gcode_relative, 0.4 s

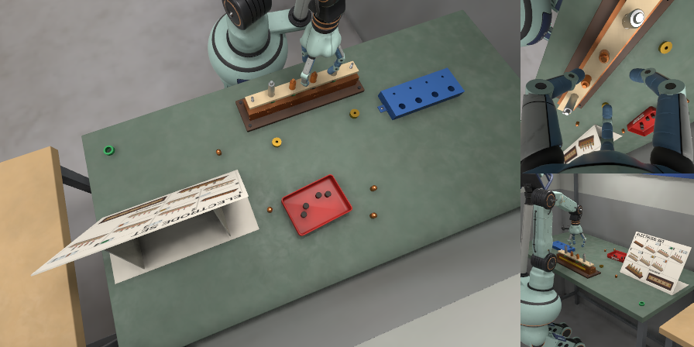R 256 139 157, 0 2 -100, 96 29 1, 74, tips 0 -45 147, 39 22 147, -39 23 146. Base. Camera 717 -91 760, -30 4 -95, 19 98 -2

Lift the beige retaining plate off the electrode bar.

G91 G1 X-6.6 Y-11.7 Z-33.9 A-0.5 B-0.1 C-6.5 S74.0
